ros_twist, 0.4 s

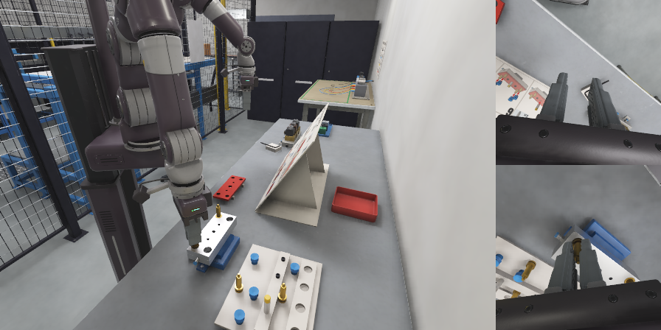R 187 -449 944, 0 0 -100, -34 94 0, 11. L 386 133 1086, 0 0 -100, 5 100 0, 30. Base. Camera 247 -892 1353, 13 88 -47, 99 -14 0

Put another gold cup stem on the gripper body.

right_twist: {linear: {x: -0.001, y: -0.001, z: -0.016}, angular: {x: 0.00, y: 0.00, z: 0.00}}
right_gripper: {position: 0.000}
left_twist: {linear: {x: 0.000, y: 0.000, z: 0.000}, angular: {x: 0.00, y: 0.00, z: 0.00}}
left_gripper: {position: 0.030}
cmd_vel: {linear: {x: 0.000, y: 0.000}, angular: {z: 0.000}}
